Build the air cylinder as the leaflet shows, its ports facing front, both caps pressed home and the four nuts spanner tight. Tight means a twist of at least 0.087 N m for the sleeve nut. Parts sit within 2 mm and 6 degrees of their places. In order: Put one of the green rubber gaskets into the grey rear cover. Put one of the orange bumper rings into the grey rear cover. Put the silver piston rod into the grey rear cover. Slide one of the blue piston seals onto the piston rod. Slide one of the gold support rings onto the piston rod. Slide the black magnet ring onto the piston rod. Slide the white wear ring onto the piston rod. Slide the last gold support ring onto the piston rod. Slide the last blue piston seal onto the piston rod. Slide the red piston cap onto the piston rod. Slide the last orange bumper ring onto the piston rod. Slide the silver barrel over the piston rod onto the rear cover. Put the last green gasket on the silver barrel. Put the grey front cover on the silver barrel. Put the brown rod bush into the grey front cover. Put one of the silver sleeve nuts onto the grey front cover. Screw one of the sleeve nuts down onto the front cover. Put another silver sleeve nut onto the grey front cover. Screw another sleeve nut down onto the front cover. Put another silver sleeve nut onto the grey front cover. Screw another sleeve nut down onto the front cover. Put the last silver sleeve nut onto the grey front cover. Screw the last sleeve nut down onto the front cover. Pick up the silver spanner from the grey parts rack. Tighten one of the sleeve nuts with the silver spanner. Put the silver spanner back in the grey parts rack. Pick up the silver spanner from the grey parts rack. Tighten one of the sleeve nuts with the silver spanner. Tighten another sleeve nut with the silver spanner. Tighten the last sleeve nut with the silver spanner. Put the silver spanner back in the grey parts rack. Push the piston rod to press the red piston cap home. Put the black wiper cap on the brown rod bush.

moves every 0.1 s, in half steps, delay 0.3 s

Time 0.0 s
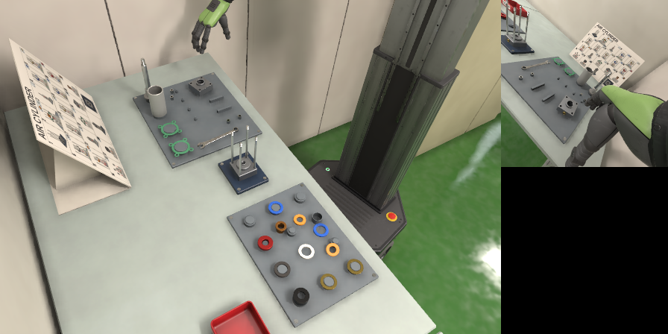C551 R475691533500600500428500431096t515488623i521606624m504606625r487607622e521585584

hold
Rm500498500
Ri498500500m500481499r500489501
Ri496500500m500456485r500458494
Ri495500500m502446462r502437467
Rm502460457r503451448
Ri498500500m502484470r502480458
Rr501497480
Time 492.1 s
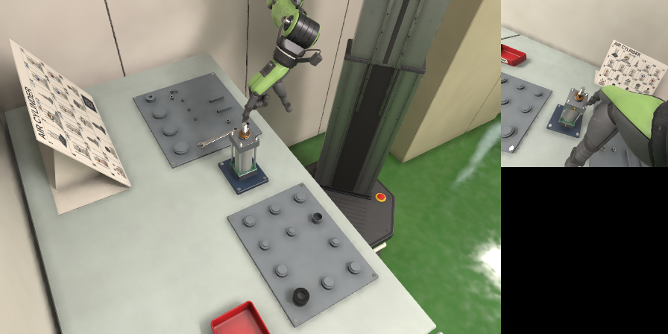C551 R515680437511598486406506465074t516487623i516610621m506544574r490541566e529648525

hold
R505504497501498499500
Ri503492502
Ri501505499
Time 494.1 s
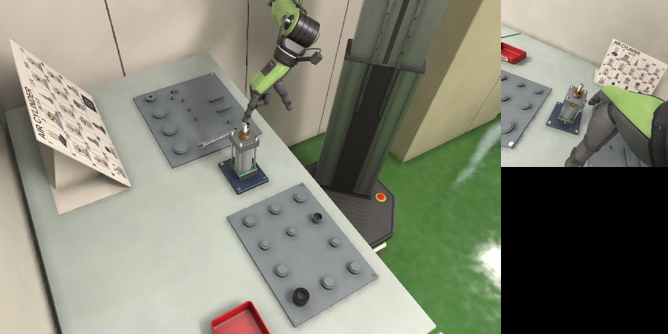C551 R515681439511598486406505465075t516487623i514610622m506544574r490541566e528646528

R497500479
R503500484
R508498494499500499500
R510498501499500499500
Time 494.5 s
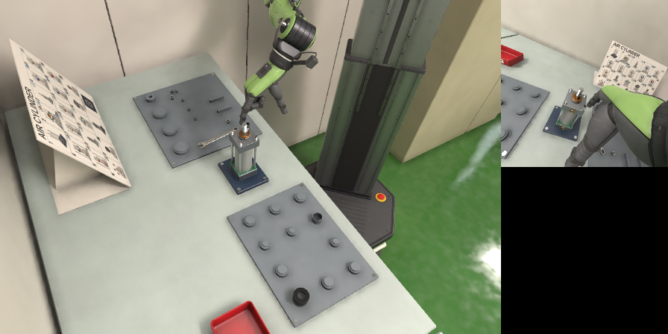C551 R512681436510599486406504466072t515487623i515606623m506544574r490541566e527647525

R506500505
R503500505
R502500507
R502500507
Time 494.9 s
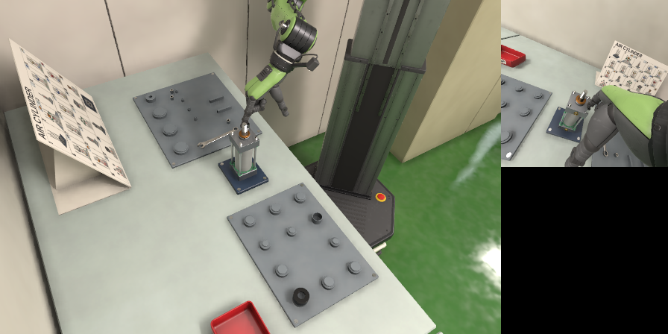C551 R513681434511598486406505465072t515487623i515606624m506544574r490541566e529649523

R502500510i499497501
R503500511
R505502510i499496501
R506500508i499495502
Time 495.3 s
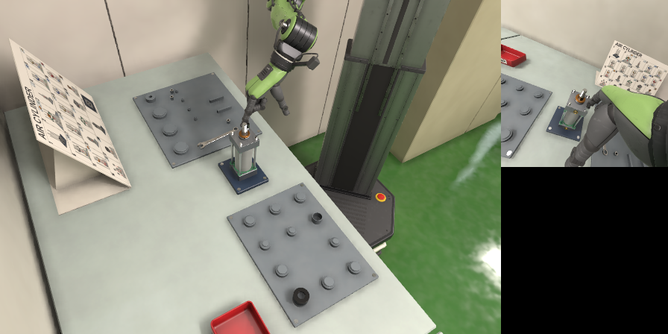C551 R514681435511598486406505465073t515487623i516608623m506544574r490541566e528648524

R507500504i500495502
R509500502
R509500502501500499500i501497501
R509500502
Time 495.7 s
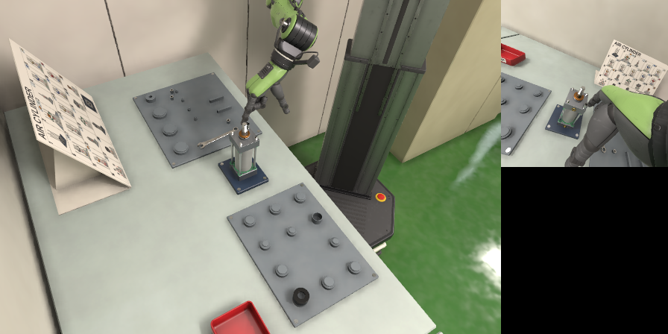C551 R514681437511598486406505465072t515487623i514606623m506544574r490541566e528647526

R509498502500498500500i502498501
R507500504500498500500
R505500507
R503500508i501501500
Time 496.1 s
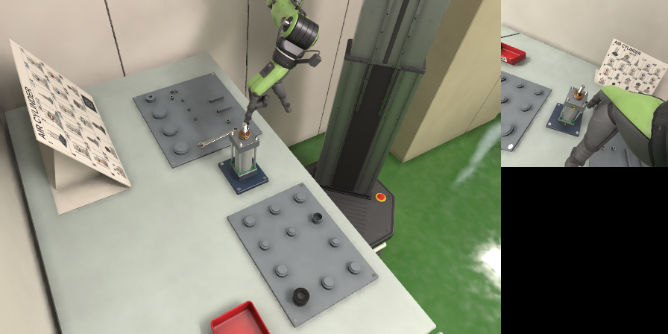C551 R516681438512598486406507465071t515487623i514603624m506544574r490541566e529647526

Ri500502499
hold
Ri499502499
hold
